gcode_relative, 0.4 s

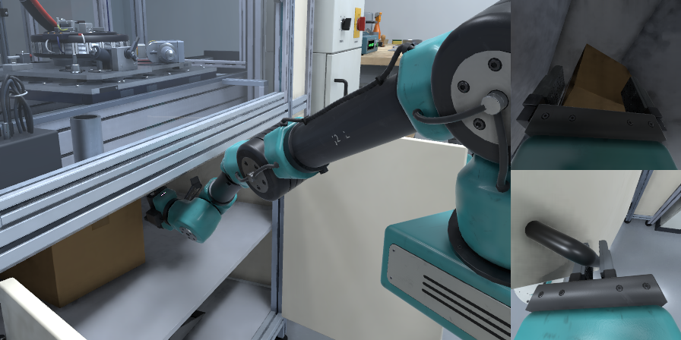R 552 -335 215, 42 69 -59, 85 -52 1, 14. L 926 309 172, 92 39 4, 17 -29 -94, 94. Camera -223 601 607, 84 -45 -29, -47 -88 0

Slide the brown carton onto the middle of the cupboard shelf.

T1 G91 G1 X0.0 Y0.0 Z0.0 A0.0 B0.0 C0.0 S0.2
T2 G91 G1 X1.1 Y0.9 Z-0.7 A-0.4 B0.5 C-0.2 S94.0
